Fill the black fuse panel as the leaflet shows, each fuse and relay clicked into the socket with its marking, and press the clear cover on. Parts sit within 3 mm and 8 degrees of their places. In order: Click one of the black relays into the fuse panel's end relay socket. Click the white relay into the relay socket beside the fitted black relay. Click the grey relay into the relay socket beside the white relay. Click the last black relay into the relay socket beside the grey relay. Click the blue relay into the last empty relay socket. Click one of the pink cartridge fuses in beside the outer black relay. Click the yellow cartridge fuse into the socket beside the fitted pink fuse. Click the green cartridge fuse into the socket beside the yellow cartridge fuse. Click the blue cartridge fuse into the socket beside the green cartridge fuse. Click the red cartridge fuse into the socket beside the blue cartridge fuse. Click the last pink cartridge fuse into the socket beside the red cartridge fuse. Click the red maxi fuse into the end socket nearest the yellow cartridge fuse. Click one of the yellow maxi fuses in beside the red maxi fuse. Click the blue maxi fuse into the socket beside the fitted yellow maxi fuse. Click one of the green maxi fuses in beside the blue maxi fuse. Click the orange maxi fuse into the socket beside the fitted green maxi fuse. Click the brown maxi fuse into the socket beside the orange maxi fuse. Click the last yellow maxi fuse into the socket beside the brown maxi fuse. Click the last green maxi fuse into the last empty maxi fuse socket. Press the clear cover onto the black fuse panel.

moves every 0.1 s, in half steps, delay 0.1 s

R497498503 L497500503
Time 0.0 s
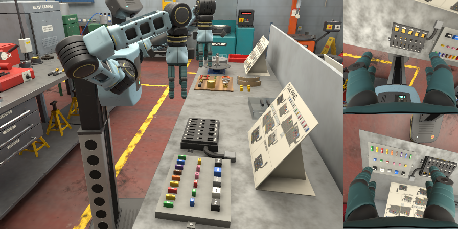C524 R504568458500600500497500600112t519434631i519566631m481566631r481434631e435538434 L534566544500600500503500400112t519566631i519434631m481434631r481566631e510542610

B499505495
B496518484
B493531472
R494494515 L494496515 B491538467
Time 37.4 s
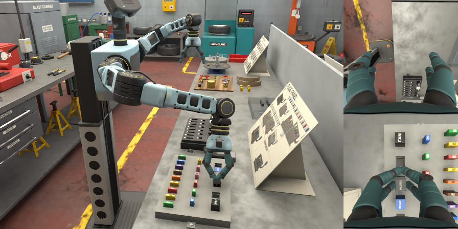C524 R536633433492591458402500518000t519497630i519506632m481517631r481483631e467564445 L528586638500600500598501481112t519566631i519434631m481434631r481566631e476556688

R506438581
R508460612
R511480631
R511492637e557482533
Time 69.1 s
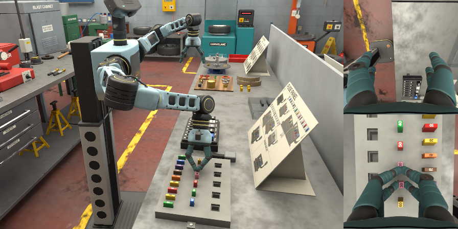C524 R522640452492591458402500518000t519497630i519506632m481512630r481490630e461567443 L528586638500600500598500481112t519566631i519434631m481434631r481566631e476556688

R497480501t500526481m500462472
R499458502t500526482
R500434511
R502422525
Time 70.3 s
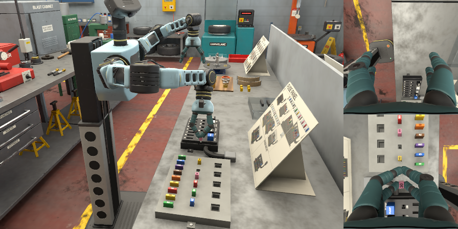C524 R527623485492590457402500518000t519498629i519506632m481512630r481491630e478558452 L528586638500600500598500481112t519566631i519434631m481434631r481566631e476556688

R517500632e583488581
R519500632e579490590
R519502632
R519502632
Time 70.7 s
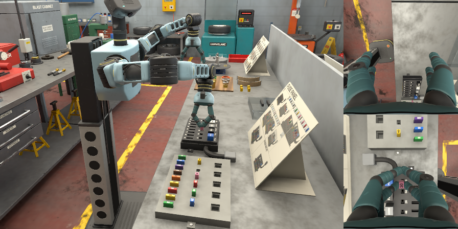C524 R531623507492590457402500518000t519498629i519506632m481512630r481491630e492556466 L528586638500600500598500481112t519566631i519434631m481434631r481566631e476556688

R517502632
R517502632
R518504630
R517508627
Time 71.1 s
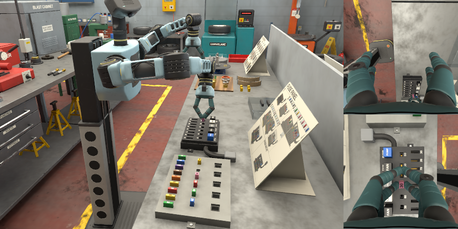C524 R534623529491590457402499518000t519498629i519506632m481512630r481491630e503557484 L528586638500600500598500481112t519566631i519434631m481434631r481566631e476556688

R515518611
R512528588
R505536554
R502536527
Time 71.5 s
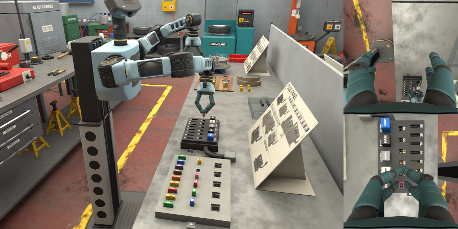C524 R537626547491590457402499518000t519498629i519506632m481512630r481491630e508560502 L528586638500600500598500481112t519566631i519434631m481434631r481566631e476556688

R499530508
R499522502
R498514499
R498508499
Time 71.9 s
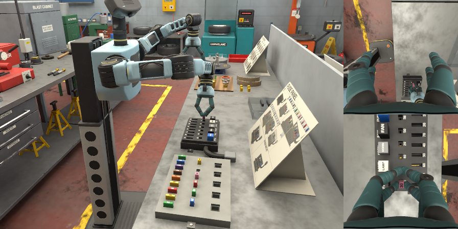C524 R537631549492590458402499518000t519498629i519506632m481512630r481491630e508563506 L528586638500600500598500481112t519566631i519434631m481434631r481566631e476556688

hold
R496502498
hold
hold
hold
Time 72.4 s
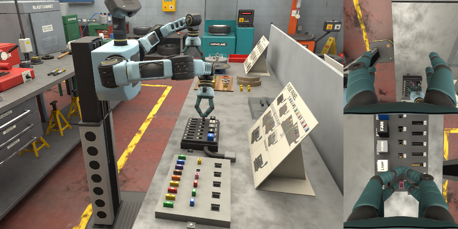C524 R537632549492590458402500518000t519498629i519506632m481512630r481491630e508564506 L528586638500600500598500481112t519566631i519434631m481434631r481566631e476556688

R501500498501502503500
R502502496501502507500
R502504496
R500506496
R499512497
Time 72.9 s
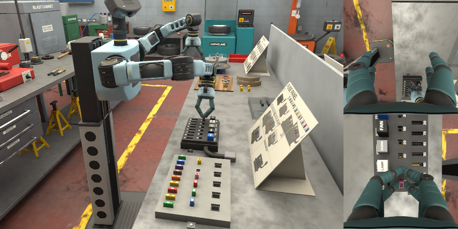C524 R538633549489590459402497519000t519498629i519506632m481512630r481491630e509565506 L528586638500600500598500481112t519566631i519434631m481434631r481566631e476556688

R499516497
R499518497r500537471
R497520497
R497518497
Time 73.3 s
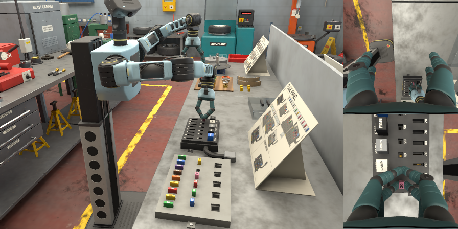C524 R538634549489590459402496519000t519498629i519506632m481512630r481491630e509566506 L528586638500600500598500481112t519566631i519434631m481434631r481566631e476556688

R499514497
R499504497
R499498497
R499496497
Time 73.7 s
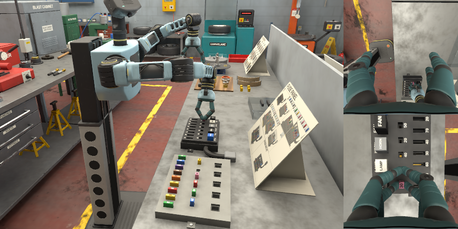C524 R538636549489590459402496519000t519498629i519506632m481512630r481491630e509567506 L528586638500600500598500481112t519566631i519434631m481434631r481566631e476556688

hold
hold
hold
Rt500524484m500497497r500504496
Rm500508499r500493498
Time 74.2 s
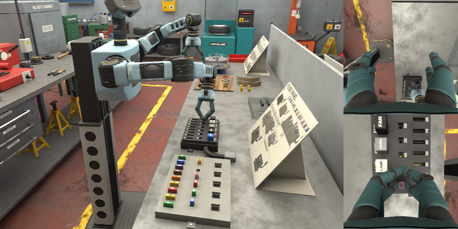C524 R538635549489590459402496519000t519498629i519506632m481512630r481491630e509566506 L528586638500600500598500481112t519566631i519434631m481434631r481566631e476556688

hold
R496498498m500509499r500493498
Rm500503500r500489500
Rm500498501r500492503
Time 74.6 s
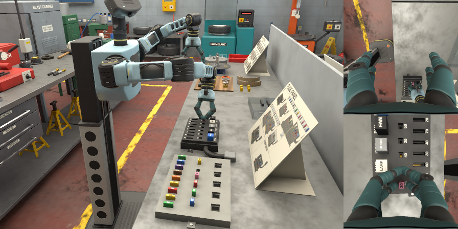C524 R538635549489590459402496519000t519498630i519506632m481521629r481485627e509566506 L528586638500600500598500481112t519566631i519434631m481434631r481566631e476556688

Rm500496501r500496503
Rm500496501r500502503
Rr500505502
Rr500506501
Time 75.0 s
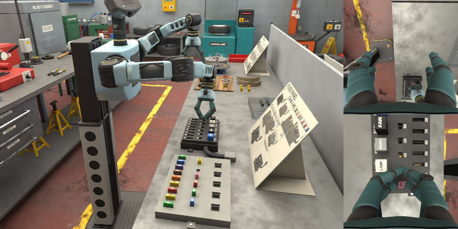C524 R538635549489590459402497519000t519498630i519506632m481517630r481484629e509566506 L528586638500600500598500481112t519566631i519434631m481434631r481566631e476556688

Rr500504502
Rr500500502
Rr500496501
Rr500493499
R498492499
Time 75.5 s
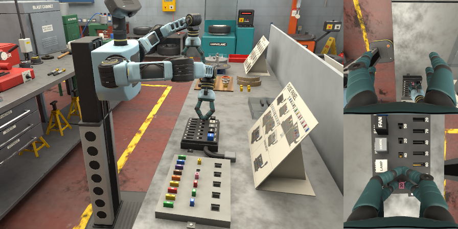C524 R538635549489590459402496519000t519498630i519506632m481517630r481487631e509566506 L528586638500600500598500481112t519566631i519434631m481434631r481566631e476556688

R499478497r500493498
R497464488r500494498
R494454469r500499500
R487458440r500502501
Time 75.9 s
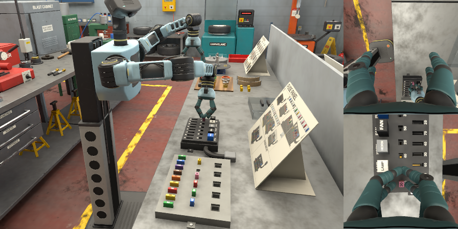C524 R538632549489590459402496519000t519498630i519506632m481517630r481481629e509565505 L529586638500600500598500481112t519566631i519434631m481434631r481566631e476556688

R482472410m500500501r500503502
R479486387500500500500
R477496377
R477502372
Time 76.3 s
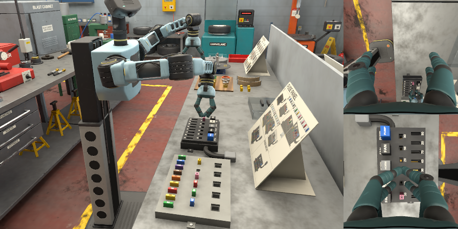C524 R536627536489591459402497519000t519498630i519506632m481517631r481482631e506560492 L528586638500600500598500481112t519566631i519434631m481434631r481566631e476556688

R475504372498500499500e452488399
R475504372e446492403
R475504372e438492406
R477506372498500499500
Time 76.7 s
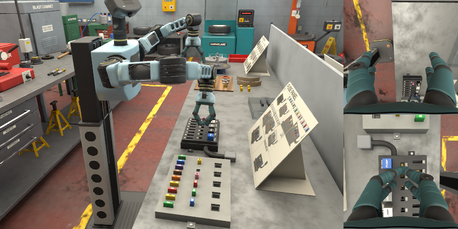C524 R532627514490591459402498519000t519498630i519506632m481517631r481483631e498558474 L528586638500600500598500481112t519566631i519434631m481434631r481566631e476556688

R477506372
R477506372
R475504372498500499500
R475508372
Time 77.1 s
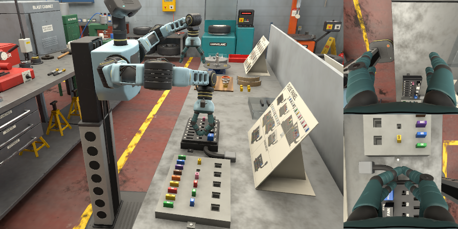C524 R529628493491591459402499519000t519498630i519506632m481517631r481483631e486559459 L528586638500600500598500481112t519566631i519434631m481434631r481566631e476556688

R476512374
R477522386498500499500
R481532407
R486538435
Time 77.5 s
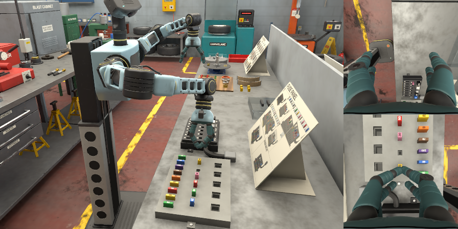C524 R526630472492591459402499519000t519498630i519506632m481517631r481483631e472562448 L528586638500600500598500481112t519566631i519434631m481434631r481566631e476556688

R492540464e491508496
R496534485
R497524497
R497516501
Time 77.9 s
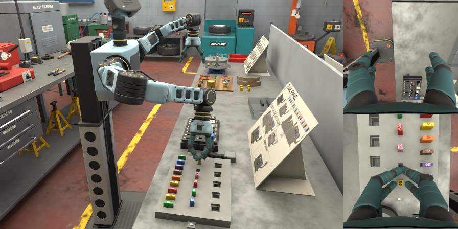C524 R524637463491591458402499519000t519498630i519506632m481517631r481483631e468564446 L528586638500600500598500481112t519566631i519434631m481434631r481566631e476556688

R497510501
hold
R498502499
hold
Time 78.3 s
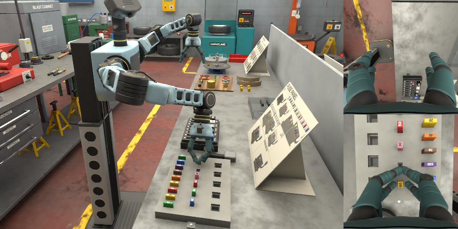C524 R524639463492590458402499519000t519498630i519506632m481517631r481483631e469564446 L528586638500600500598500481112t519566631i519434631m481434631r481566631e476556688

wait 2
Rt500498501i500496499m500495500r500504500
Ri500498499
Rm500495500r500504500
Rt500501500i500497499m500495500r500504500
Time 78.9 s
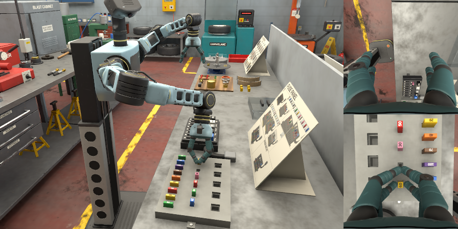C524 R524639463492590458402499519000t519495631i519507632m481514631r481485631e469564446 L528586638500600500598500481112t519566631i519434631m481434631r481566631e476556688

Rt500501500m500499500r500500501
Rt500507496i500486493m500489495r500511495
Rt500517490i500472482m500475485r500525486
Rt500525483i500461469m500463473r500537474
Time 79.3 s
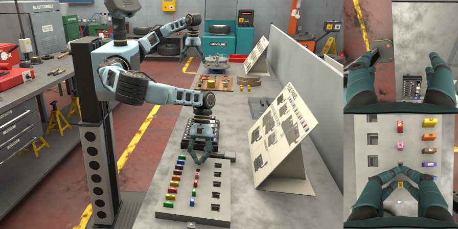C524 R524639463492590458402499519000t519495630i519506632m481511631r481487631e469564446 L528586638500600500598500481112t519566631i519434631m481434631r481566631e476556688

R498494499t500526481i500459465m500461470r500539471
R497476501t500525482i500460466m500462471
R498454504t500525483r500538472
R501430513
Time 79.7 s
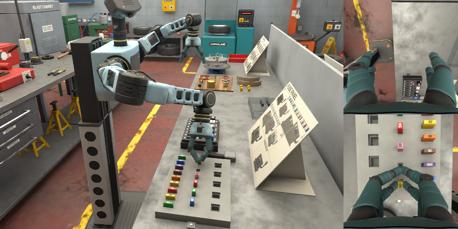C524 R524637463492591458402500519000t519497629i519506631m481510630r481488630e468564446 L528586638500600500598500481112t519566631i519434631m481434631r481566631e476556688

R504422532
R510432568
R514452600
R518474621
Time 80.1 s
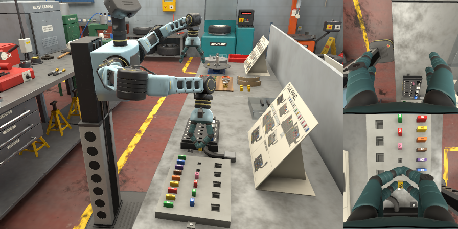C524 R525626471492591458402500518000t519497629i519506631m481510630r481488630e469561447 L528586638500600500598500481112t519566631i519434631m481434631r481566631e476556688

R518488630e589476562
R518496634e591480572
R517500633e589484582
R517500633
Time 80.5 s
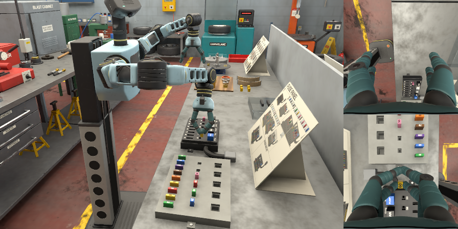C524 R529623492492590457402500518000t519497629i519506631m481510630r481488630e483557457 L529586638500600500598500481112t519566631i519434631m481434631r481566631e476556688

R517502633
R518500634
R518502634
R518504634
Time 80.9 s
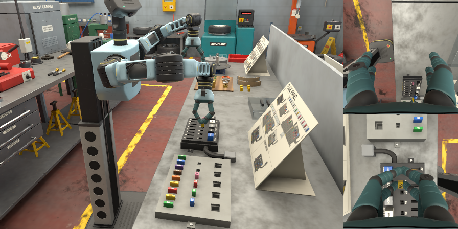C524 R532623515491590457402499519000t519497629i519506631m481510630r481488630e497556472 L528586638500600500598500481112t519566631i519434631m481434631r481566631e476556688

R517510627
R513520610
R510530583
R505536550
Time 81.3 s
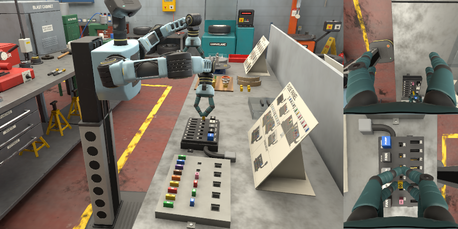C524 R535625536491590457402499519000t519497629i519506631m481510630r481488630e505558491 L528586638500600500598500481112t519566631i519434631m481434631r481566631e476556688

R501536522
R499530506
R498520499
R498512499
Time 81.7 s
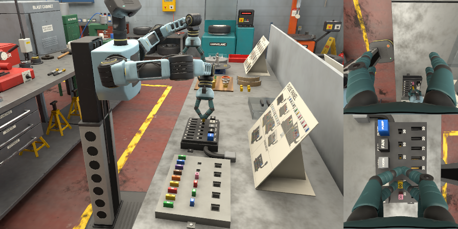C524 R536631540491590458402499519000t519497629i519506631m481510630r481488630e507562497 L528586638500600500598500481112t519566631i519434631m481434631r481566631e476556688

R498506499
hold
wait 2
R497502497
R495504496
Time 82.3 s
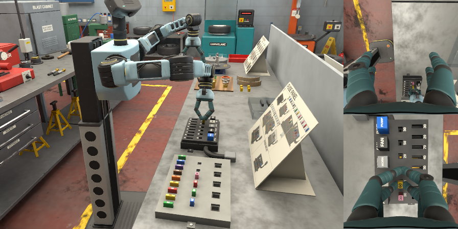C524 R536632541492590458402499519000t519497629i519506631m481510630r481488630e507562497 L528586638500600500598500481112t519566631i519434631m481434631r481566631e476556688

R494506498
R496508498
R498512499
R499516497
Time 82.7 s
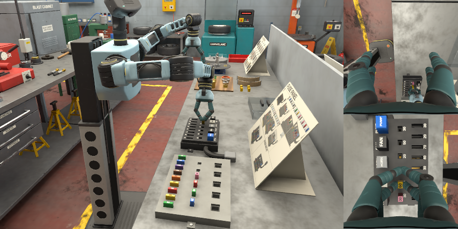C524 R535633540492590458402500519000t519497629i519506631m481510630r481488630e507563497 L528586638500600500598500481112t519566631i519434631m481434631r481566631e476556688

R497518497
R497520497
R497518497
R499514497
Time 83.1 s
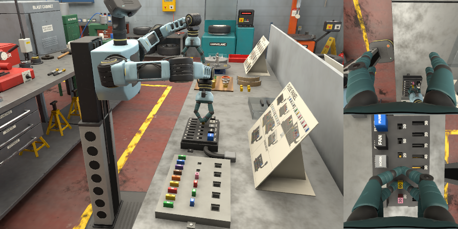C524 R535635540492590458402500519000t519497629i519506631m481509630r481488630e508564497 L528586638500600500598500481112t519566631i519434631m481434631r481566631e476556688

R498506499
R499498497
hold
hold
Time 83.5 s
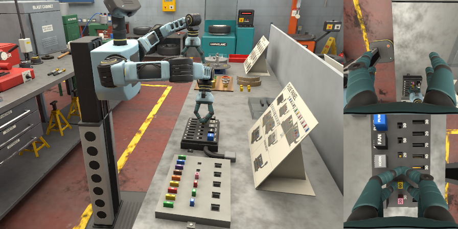C524 R535635540492591458402500519000t519497629i519506631m481510630r481488630e508564497 L528586638500600500598500481112t519566631i519434631m481434631r481566631e476556688

hold
hold
Rt500523486m500496496r500504497
Rm500507499r500493499
R496500498r500493498
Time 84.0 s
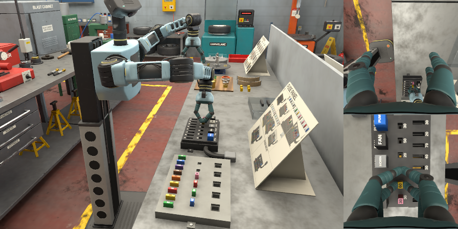C524 R535635540492590458402499519000t519497629i519506631m481511630r481487630e508564497 L528586638500600500598500481112t519566631i519434631m481434631r481566631e476556688

Rm500507498r500493498
R496498498m500506500r500496501
Rm500502502r500500502
Rm500499502r500505502
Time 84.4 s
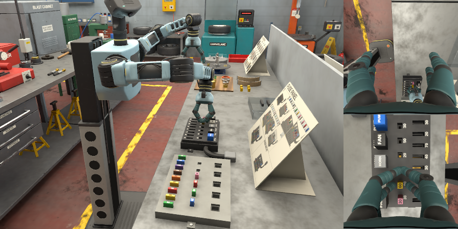C524 R535635540492590458402500519000t519497630i519506631m481518629r481481629e508564497 L528586638500600500598500481112t519566631i519434631m481434631r481566631e476556688

Rr500507502
Rr500502502
Rm500499501r500499501
Rr500496500
Rr500498500
hold
